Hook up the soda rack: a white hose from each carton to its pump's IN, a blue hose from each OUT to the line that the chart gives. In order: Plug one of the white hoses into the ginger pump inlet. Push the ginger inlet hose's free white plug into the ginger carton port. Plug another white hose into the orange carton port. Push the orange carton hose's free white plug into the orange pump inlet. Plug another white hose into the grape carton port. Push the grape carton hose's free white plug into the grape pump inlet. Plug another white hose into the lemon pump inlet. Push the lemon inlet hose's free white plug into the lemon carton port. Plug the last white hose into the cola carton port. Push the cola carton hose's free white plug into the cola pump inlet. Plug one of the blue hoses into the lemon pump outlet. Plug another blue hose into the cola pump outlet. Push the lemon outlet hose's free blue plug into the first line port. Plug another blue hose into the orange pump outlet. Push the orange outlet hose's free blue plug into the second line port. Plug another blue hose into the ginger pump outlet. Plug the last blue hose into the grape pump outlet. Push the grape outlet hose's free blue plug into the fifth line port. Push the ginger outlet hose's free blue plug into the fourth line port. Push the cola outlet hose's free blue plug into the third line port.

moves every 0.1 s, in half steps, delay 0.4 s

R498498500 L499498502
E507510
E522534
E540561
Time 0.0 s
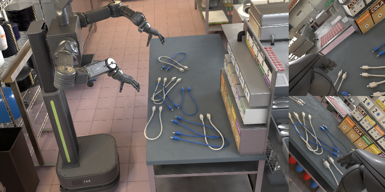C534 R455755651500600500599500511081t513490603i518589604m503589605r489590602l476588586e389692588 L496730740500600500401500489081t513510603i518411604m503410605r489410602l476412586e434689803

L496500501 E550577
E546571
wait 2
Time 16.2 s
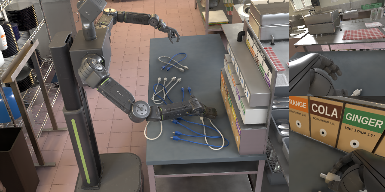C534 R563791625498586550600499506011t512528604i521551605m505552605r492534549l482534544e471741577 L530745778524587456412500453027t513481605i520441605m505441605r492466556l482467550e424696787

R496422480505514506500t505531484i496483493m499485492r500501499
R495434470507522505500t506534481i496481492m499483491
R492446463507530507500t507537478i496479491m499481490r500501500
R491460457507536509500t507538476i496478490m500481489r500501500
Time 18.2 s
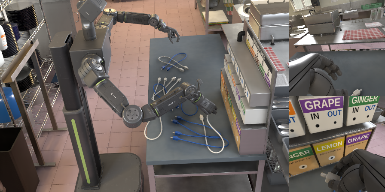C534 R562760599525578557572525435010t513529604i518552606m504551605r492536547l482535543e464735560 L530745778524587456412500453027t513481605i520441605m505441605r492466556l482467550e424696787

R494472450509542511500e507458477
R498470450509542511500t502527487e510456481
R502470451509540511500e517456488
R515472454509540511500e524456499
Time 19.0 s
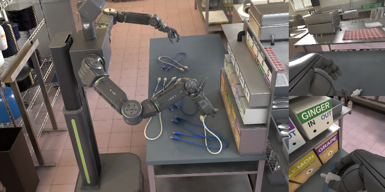C534 R561752584541576551533540414010t512529604i518552606m504551605r492536547l482535543e466725554 L529745778524587456412500453027t513481605i520441605m505441605r492466556l482467550e424696787

R561480469507536509500t503534481i498478490m500484492e561448561
R551482474505530507500t504537477i495478489m499482490
R540486479505524506500t508537477i492482491m499479488
R526490485t507531481i497492496m503472483e531468541
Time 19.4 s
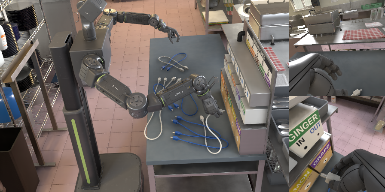C534 R569748577547576545511546412010t512529604i519552606m504551605r492536547l482535543e472717557 L530745778524587456412500453027t513481605i520441605m505441605r492466556l482467550e424697787

Rt508526485i499493497
hold
Rt510527484m498468480
Rt509527484i499494497m498469481
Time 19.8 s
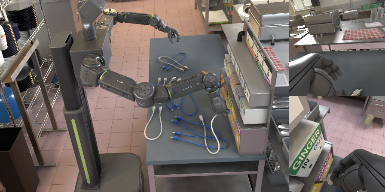C534 R578746573550577540494550413000t508538600i517536599m505558607r492536547l482535543e481710566 L530745778524587456412500453027t513481605i520441605m505441605r492466556l482467550e424696787

hold
Rt508523488i499496498m498470483
R498498500500504498500t507515494i500499500m498473486
R498498500501508494500
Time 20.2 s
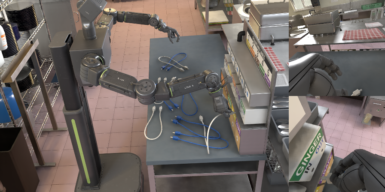C534 R579745572551577540492550414000t510538601i517535599m505557607r492536547l482535543e483708568 L529745778524587456412500453027t513481605i520441605m505441605r492466556l482467550e424696787

R498498500503512490500t507516493m498473485e495498489
R498498500504518485500t507518492
R498496498504522483500e490492479
R500496498506524481500t508520491
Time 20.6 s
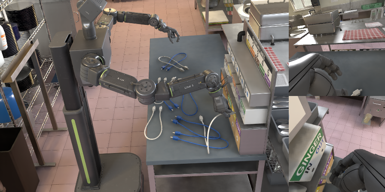C534 R579745573551576539492550414000t510536602i518535600m506556607r492536547l482535543e483708568 L530745778524587456412500453027t513481605i520441605m505441605r492466556l482467550e424696787

R500496498506524481500
R500496500506524479500t509521490i499499499m498473484
R500498500506524481500t509521489
R500498500504522481500t509522489i499498498m498472483
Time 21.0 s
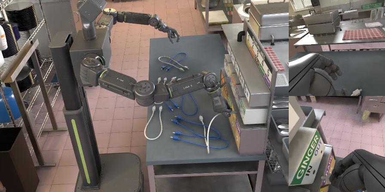C534 R580745573561571535487552415000t510535603i518535600m505555607r492536547l482535543e481708566 L529745778524587456412500453027t513481605i520441605m505441605r492466556l482467550e424696787

R500498500504518485500t510523488i500497498
R500498500503514488500t511524487m498472482
R500498498503510492500t511525487i499496498m498471482
R500498500502506496500i498497499
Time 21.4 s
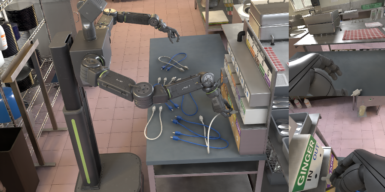C534 R580744572572563528482556419000t509535603i517535600m505556607r492536547l482535543e480709563 L529745778524587456412500453027t513481605i520441605m505441605r492466556l482467550e424696787

Rm498470481
Rt508524487
Rt510525487i499495497m499470481
Rt511526486i499495497
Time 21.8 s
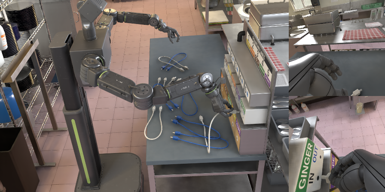C534 R581744572578558523480558421000t512536603i519536600m505555607r492536547l482535543e479710563 L530745778524587456412500453027t513481605i520441605m505441605r492466556l482467550e424696787

Rt512528484i499495496m499469480
Rt514530483i500494496
Rt513530482i499494496m499469479
hold
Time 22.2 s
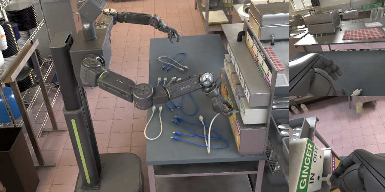C534 R581744573578558522479559422000t508535603i516534600m505555607r492536547l482535543e479710563 L530745778524587456412500453027t513481605i520441605m505441605r492466556l482467550e424696787

R498498496500500496500
R500500496499498492500
R500500496501496488500
R500502496500494486500e488502485
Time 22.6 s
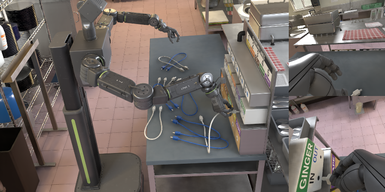C534 R581744573578558522479559422000t510535603i517534600m504555607r492536547l482535543e479710563 L530745778524587456412500453027t513481605i520441605m505441605r492466556l482467550e424696787

R499500494500494486500t512530482m499468478
R499500494500494486500
R500500496501496488500
hold
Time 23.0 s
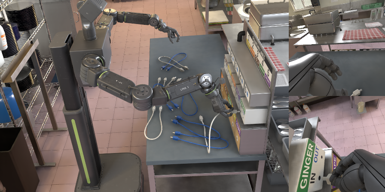C534 R582744572580555523483559421000t510535603i517534600m504555607r492536547l482535543e478711562 L530745778524587456412500453027t513481605i520441605m505441605r492466556l482467550e424696787

hold
hold
hold
R500498498
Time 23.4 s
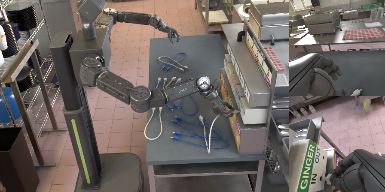C534 R582744572584549526489560421000t510535603i517534600m504555607r492536547l482535543e476711559 L529745778524587456412500453027t513481605i520441605m505441605r492466556l482467550e424696787

hold
R502498500
R504500500
R504500500
R504500500
R504498500
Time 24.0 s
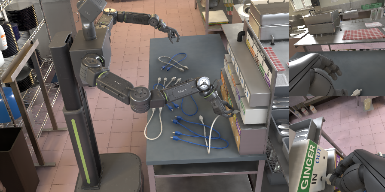C534 R582744572584548526490560421000t510535603i517534600m504555607r492536547l482535543e476711559 L530745778524587456412500453027t513481605i520441605m505441605r492466556l482467550e424696787

hold
R504498500
R506498499
Rt513531481m499468477
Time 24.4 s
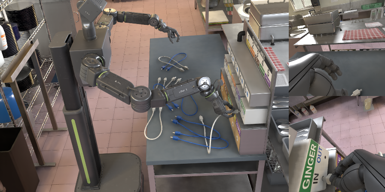C534 R583744572584548526490560421000t510535603i517534600m504555607r492536547l482535543e476711560 L530745778524587456412500453027t513481605i520441605m505441605r492466556l482467550e424696787

R506500501
R498500500
hold
hold
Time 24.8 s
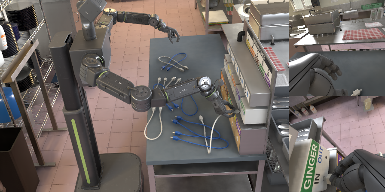C534 R584744572584548526490560421000t510535603i517534600m504555607r492536547l482535543e477711561 L529745778524587456412500453027t513481605i520441605m505441605r492466556l482467550e424696787

hold
hold
hold
hold
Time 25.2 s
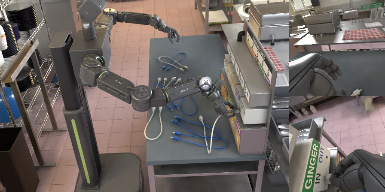C534 R584744572584548526490560421000t510535603i517534600m504555607r492536547l482535543e477711561 L530745778524587456412500453027t513481605i520441605m505441605r492466556l482467550e424696787

R498498500
R500498500
R502498500
R504498500
R506498499
R508500499
hold
R506498499
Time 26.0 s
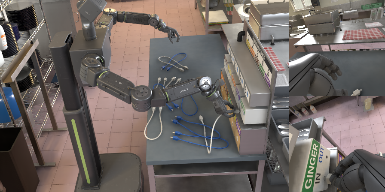C534 R584744572584548526490560421000t510535603i517534600m504555607r492536547l482535543e477711561 L529745778524587456412500453027t513481605i520441605m505441605r492466556l482467550e424696787

R508498499
R510498499
R510500501
R512500501
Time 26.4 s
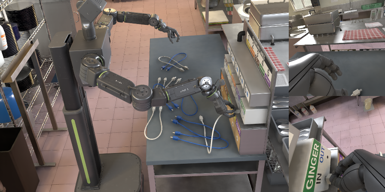C534 R585744572584548526490560421000t510535603i517534600m504555607r492536547l482535543e478711562 L529745778524587456412500453027t513481605i520441605m505441605r492466556l482467550e424696787

hold
R512502501
R512502499
R514500498
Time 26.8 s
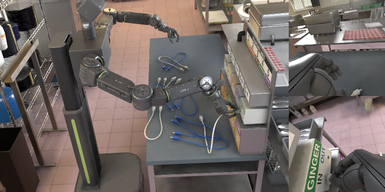C534 R585744572584548526489560421000t510535603i517534600m504555607r492536547l482535543e479711563 L529745778524587456412500453027t513481605i520441605m505441605r492466556l482467550e424696787

R510500499
hold
hold
hold
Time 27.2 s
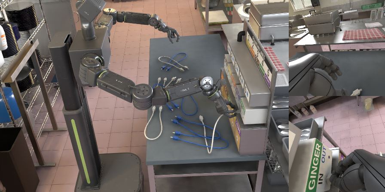C534 R586744572584548526489560421000t510535603i517534600m504555606r492536547l482535543e479711564 L529745778524587456412500453027t513481605i520441605m505441605r492466556l482467550e424696787

R504500502
R500500502
hold
R498500500
hold
R498498500
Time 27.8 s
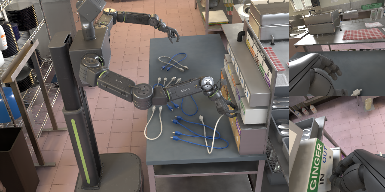C534 R587744572584548526489560421000t510536603i517534600m504555607r492536547l482535543e479711564 L529745778524587456412500453027t513481605i520441605m505441605r492466556l482467550e424696787

hold
hold
hold
R494500501
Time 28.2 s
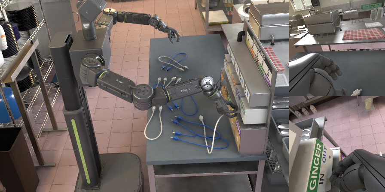C534 R587744572584548526490560421000t510536603i517534600m504555607r492536547l482535543e479711563 L529745778524587456412500453027t513481605i520441605m505441605r492466556l482467550e424696787

R490500501
hold
hold
hold
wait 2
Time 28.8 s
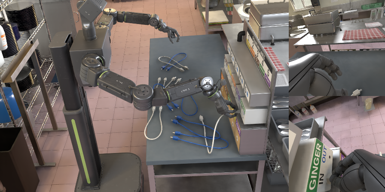C534 R586744572584548526490560421000t510536603i517534600m504555607r492536547l482535543e479711563 L530745778524587456412500453027t513481605i520441605m505441605r492466556l482467550e424696787

R496498500500500500500
hold
hold
hold
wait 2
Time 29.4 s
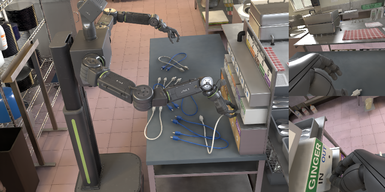C534 R586744572584548526490560421000t510536603i517534600m504555607r492536547l482535543e478711562 L530745778524587456412500453027t513481605i520441605m505441605r492466556l482467550e423696787

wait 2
Rt510523489i499495498m500476487
Rt503507498i500499499m500492497
Rt500499500i500501500m500501500
Rt501499500i500502500m501501500
Rt501498500i500502500m500501500
R498500498t502498500i500503500m500501499
Rt502492500i501510502m500504498r500500501l500500501
Rt503486501i502519505m501509498r500499504l500499503
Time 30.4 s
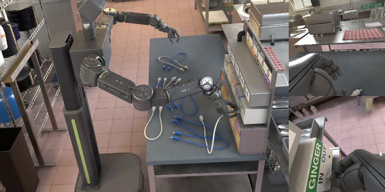C534 R586744572584548526490560421000t509534603i518535600m504558607r492536547l482535543e478711563 L529745778524587456412500453027t513481605i520441605m505441605r492466556l482467550e424696787

Rt503486501i502524506m501508498r500499503l500498505
Rt502491501i503527505m501504499r500499505l500499503
Ri502528504m500498500r500500503
Ri501506501m500496501r500500503l501500501
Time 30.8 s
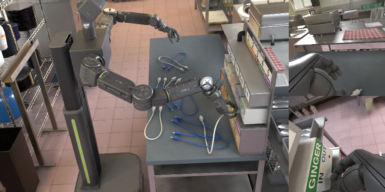C534 R586744572584548526490560421008t509529603i517538599m504561606r492536548l482535543e478711563 L529745778524587456412500453027t513481605i520441605m505441605r492466556l482467550e424696787

Rt501499500i500496500m500495500
Rl500500501
Rr500500501l500500501
Rl500500501
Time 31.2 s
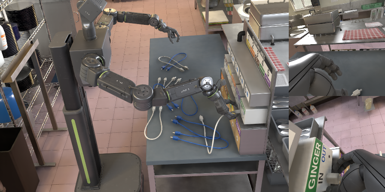C534 R586744572584548526490560421036t512518604i520568605m505566605r492535553l482533547e479711563 L530745778523587456412500453027t513481605i520441605m505441605r492466556l482467550e424696787

Rl500500501
Rr500499501l500500501
hold
R494496499l501500501
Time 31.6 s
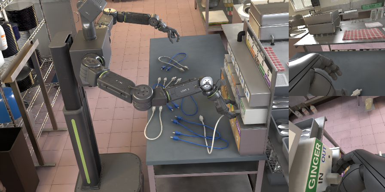C534 R586744572584548526490560421032t513518604i520562605m505562605r492535554l482533548e478711563 L529745778524587456412500453027t513481605i520441605m505441605r492466556l482467550e424696787

R485490496
R473480495500498500500t500498500i500501500m500501500
R457470497496492500500
R444466502492484499500t500497500i500503500m500503500
R437466509490476497500
R435472515488472497500t500497500i500503500m500503500
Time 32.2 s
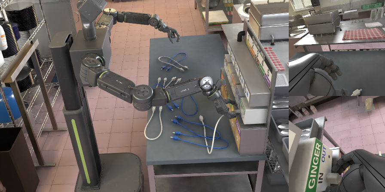C534 R586744572584548526490560421032t513517604i520562605m505562605r492534555l482533550e478711562 L530745778524587456412500453027t513481605i520441605m505441605r492466556l482467550e424696787

R440476519486470498500t500497500m500502500
R446482520486472498500t500497500i500503500m500502500
R456486519490476497500
R467490514492480499500
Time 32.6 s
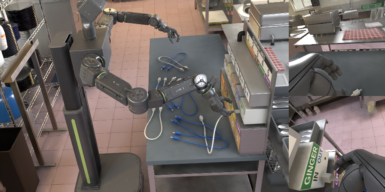C534 R578739573583548529495558418037t512515604i520564605m505565605r492534555l483533550e472711555 L529745778524586456412500453027t513481605i520441605m505441605r492466556l482467550e424696787

R479494508
R488496503
hold
hold
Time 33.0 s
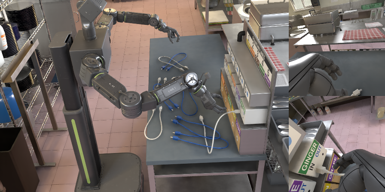C534 R569736577578549539510551414043t512512604i520568605m505567605r492534555l483533550e465710547 L529745778524587456412500453027t513481605i520441605m505441605r492466556l482467550e424696787

hold
Rt500499500i499501500m500499500
Rt500494501i498507501m499490496
Rt500486501i495514501m499478483
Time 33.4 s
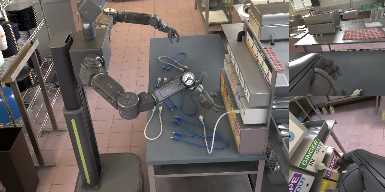C534 R567735577576550541513550414044t512511604i520568605m505567605r492534555l483533550e464710546 L530745778524587456412500453027t513481605i520441605m505441605r492466556l482467550e424696787

Rt500482500i495518499m500474468
Rt501485498i495513497m501481467
Rm501492476
Rt500496499
Rm500499495
hold
